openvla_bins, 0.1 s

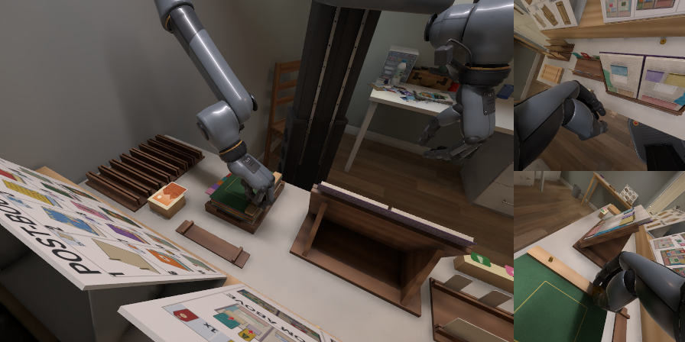R -1 72 598, -7 76 64, 88 35 -33, 12, tips 12 33 123, 25 60 124, 6 62 124, -13 41 57. L 365 -52 487, -19 41 89, -39 -87 31, 10, tips 17 -33 124, 25 -60 124, 6 -61 125, -14 -61 121. Base. Camera 513, 8 -77 -64

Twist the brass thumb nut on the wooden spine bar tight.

127 128 128 126 132 133 0 128 128 128 128 128 128 128 128 128 128 128 128 128 128 128 128 128 128 28 128 128 128 128 128 128 128 128 128 128 128 128 128 128 128
